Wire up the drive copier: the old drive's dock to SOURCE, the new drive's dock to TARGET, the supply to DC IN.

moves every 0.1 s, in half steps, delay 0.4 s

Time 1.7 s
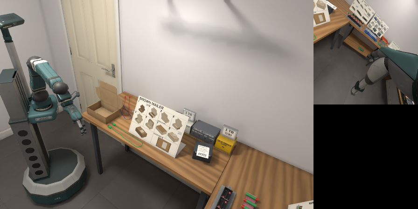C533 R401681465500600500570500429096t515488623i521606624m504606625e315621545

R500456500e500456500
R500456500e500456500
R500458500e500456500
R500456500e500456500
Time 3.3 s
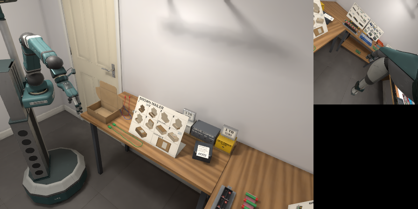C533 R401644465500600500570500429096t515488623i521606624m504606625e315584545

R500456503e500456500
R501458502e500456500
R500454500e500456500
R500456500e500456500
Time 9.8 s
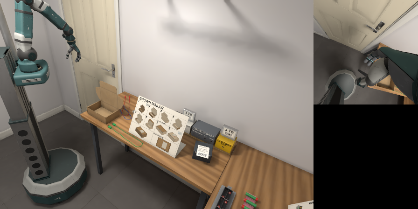C533 R325652654457586474568550554060t515510625i521584625m504584625e298534590

R394530520491476501500
R429520511496484501500
R472508505
R496500501500500500500
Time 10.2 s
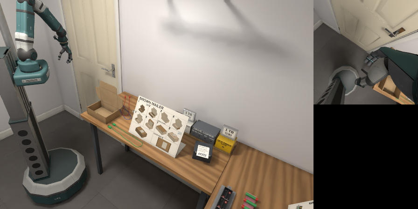C533 R303658660461583461555555563060t515510625i521584625m504584625e295536599

hold
hold
R501500502
hold
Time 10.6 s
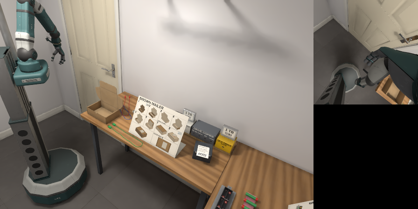C533 R288662662465581453547558567060t515510625i521584625m504584625e291538605

B500500498
B500500493
B500500484
B500500475
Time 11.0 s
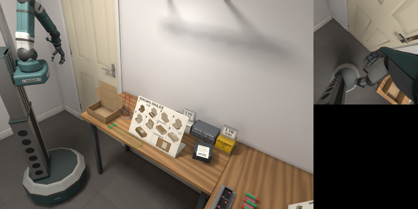C533 R288662662465581453547558566060t515510625i521584625m504584625e291538605

B500500467
B500500459
B500500451
R502500499 B500500444
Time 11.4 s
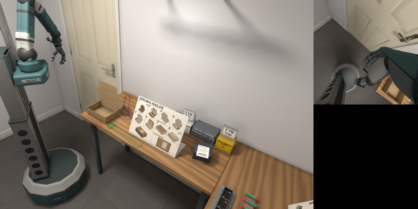C533 R290662662464581454548558565060t515510625i521584625m504584625e292539605

B500500438
B500500432
B500500426
B500500422
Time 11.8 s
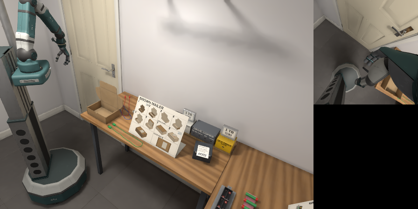C533 R301662660459581458555558560060t515510625i521584625m504584625e296539603

B500500418
B500500416
B500500413
B500500412
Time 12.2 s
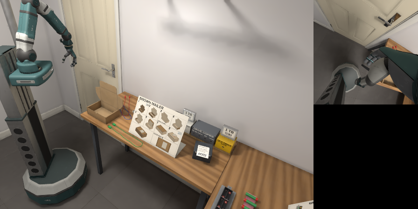C533 R316662654453581465564558550060t515510625i521584625m504584625e302538598

R502500499 B500500411
B500500412
B500500413
B500500415
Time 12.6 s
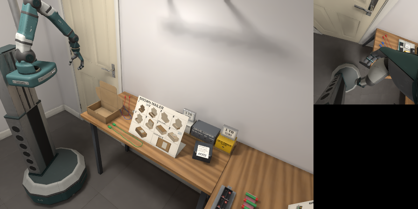C533 R337662640446581479575558531060t515510625i521584625m504584625e309538590

B500500418
B500500422
B500500427
B500500432
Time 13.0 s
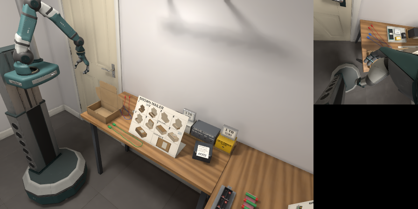C533 R354662622442581493580558512060t515510625i521584625m504584625e314539581

R498500501 B500500438
B500500445
B500500452
B500500460
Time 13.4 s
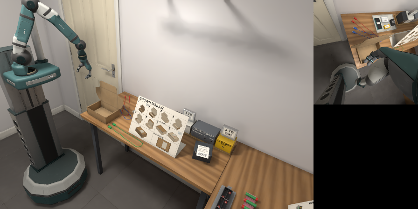C533 R364662603442581506581558493060t515510625i521584625m504584625e316539572

B500500467
R498498501 B500500476
B500500484
R500500503
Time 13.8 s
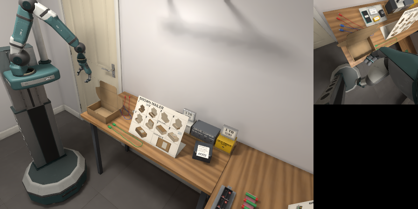C533 R369662588444581516579558480060t515510625i521584625m504584625e317539565

B502500499
B506500503
B512500505
B517500507
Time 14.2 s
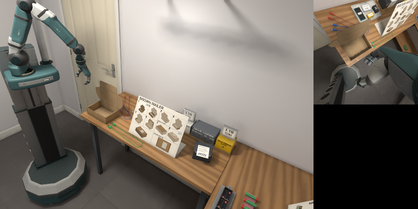C533 R370662581445581520577558475060t515510625i521584625m504584625e316538562

B522500509
B527500511
B532500513
B536501514
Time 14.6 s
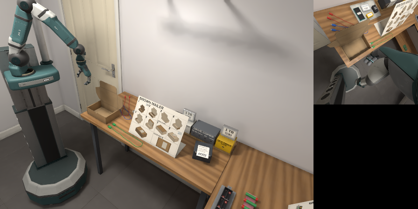C533 R372662580445581520577558475060t515510625i521584625m504584625e318539560

B541501516
B546501516
B550501517
B553501519
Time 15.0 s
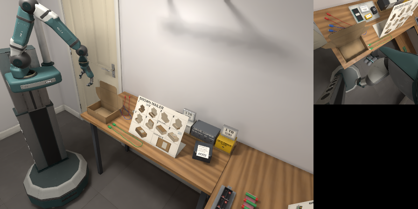C533 R378662574445581518578558477060t515510625i521584625m504584625e325539553

B557501521
B561501522
B565501524
B568502525
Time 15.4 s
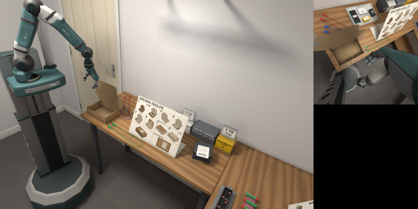C533 R388662567444581516579558480060t515510625i521584625m504584625e337539542

B570502527
B572502527
B574502526
B576502527
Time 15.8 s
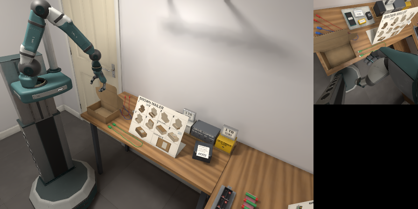C533 R406662555443581512580558486060t515510625i521584625m504584625e355539528

B578502528
B579502529
B580502530
B580502530
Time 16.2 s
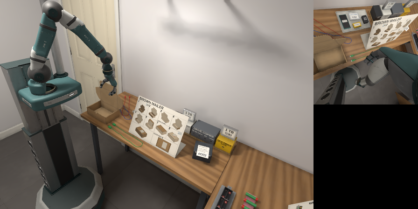C533 R423662545442581508581558491060t515510625i521584625m504584625e378539512

B580502530
B579502529
B579502529
B578502529
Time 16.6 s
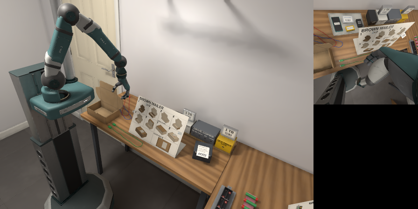C533 R449662532442581503581558499060t515510625i521584625m504584625e404539497

B577502529
B575502528
B574502527
B571502526
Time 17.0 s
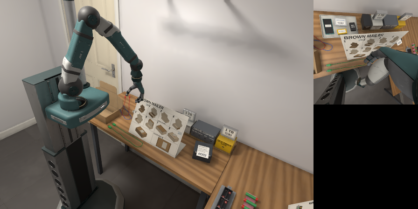C533 R471662524442581498581558505060t515510625i521584625m504584625e431539484

B568502525
B565502524
B562502522
B560502520
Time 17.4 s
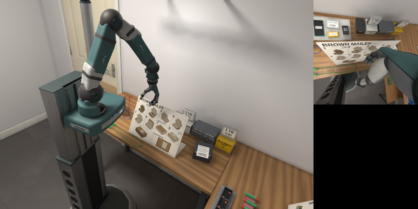C533 R497662516442581493580558512060t515510625i521584625m504584625e458539474

B556501519
B551501517
B547501517
B543501516
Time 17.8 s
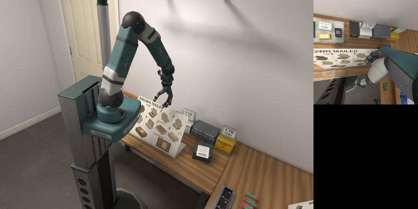C533 R518662512443581489579558518060t515510625i521584625m504584625e482539468

B539501514
B534501512
B529501510
B524501508
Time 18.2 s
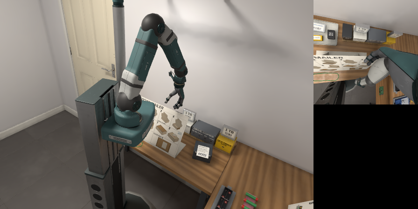C533 R536662509443581486578558522060t515510625i521584625m504584625e502539463

B519500506
B514500504
B509500503
B504500504
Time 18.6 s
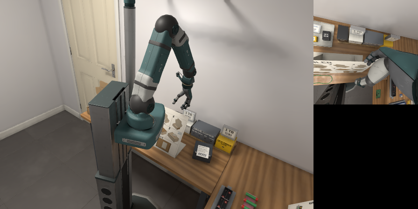C533 R546662508444581484577558525060t515510625i521584625m504584625e515539461

B502500510
B504501522
B508501536
B511501548
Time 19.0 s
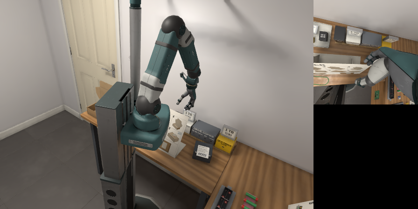C533 R553662508444581483577558526060t515510625i521584625m504584625e521539460

R500500500 B514501558
B516501567
B518502573
B519502577
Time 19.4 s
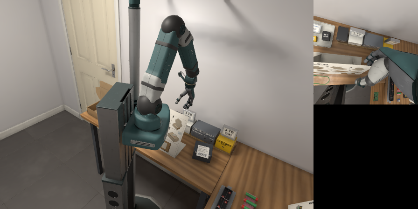C533 R550662511445581480575558530060t515510625i521584625m504584625e521539461

R501500502500498500500 B519502577
B518502574
B516502570
B514501563
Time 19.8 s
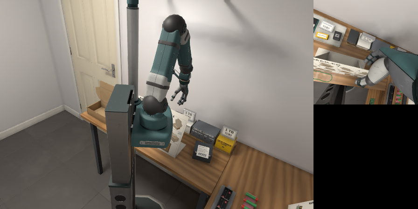C533 R542662521450581470569558544060t515510625i521584625m504584625e523538467

B512501553
B510501541
B506501528
R502500499 B502501513
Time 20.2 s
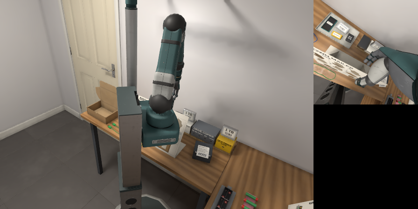C533 R532662530457581461558558556060t515510625i521584625m504584625e523539474

R500498497500502500500
R500498497
R502500499
hold
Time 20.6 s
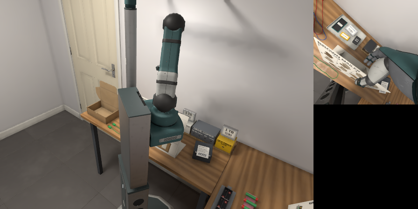C533 R523662535463581455550558564060t515510625i521584625m504584625e523539478

hold
hold
hold
hold
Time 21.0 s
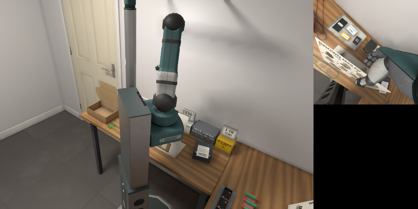C533 R523662535463581455550558564060t515510625i521584625m504584625e523538477

R499526496500498500500t500502500i500498500m500499500 B500500500
R497552492t500506500i500495500m500498500
R496566491500498500500t500503500i500497500
R494562492502496499500t500510499i500493500m500495500
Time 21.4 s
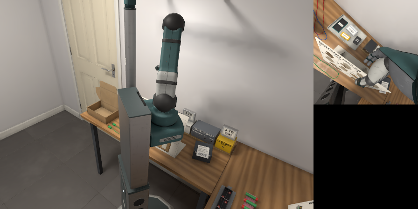C533 R522662535463581455550558564060t515510625i521584625m504584625e522539478

R495556489t500502500i500498500m500499500
R493552487t500510498i500493499m500496499
R492546489500498500500t500502500i500496500m500495500
R492540489i500497500
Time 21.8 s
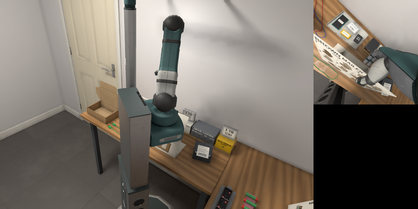C533 R522672534464581454549559565053t515514625i521581625m504583625e523541483

R494524492t500498501i500501501m500499501
Rt500509498i500494499m500498499
Rt500499500i500499500m500498500
Rt500504500i500495500m500494500
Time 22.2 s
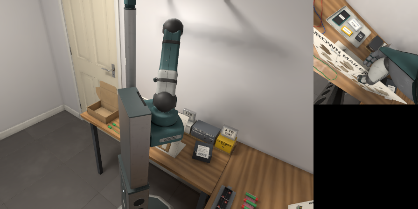C533 R520682532465581454548558566040t515521624i521575625m504578625e523546491

Rt500508501i500490501m500489501
Ri500489500m500488500
Rt500502499i500498499m500498499
Rt501511497i500492497m500495498
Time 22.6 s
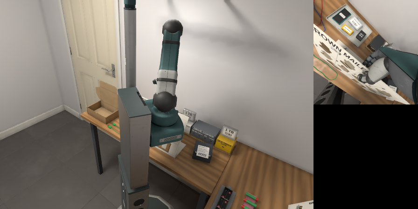C533 R520685530465581454547558566035t515523624i521572625m504575625e523547493

Rt500501500i500498500m500498500
Rt501511497i500491498m500494499
Rt501518494i499488496m500493498
Rt499498501i500502501m500499500
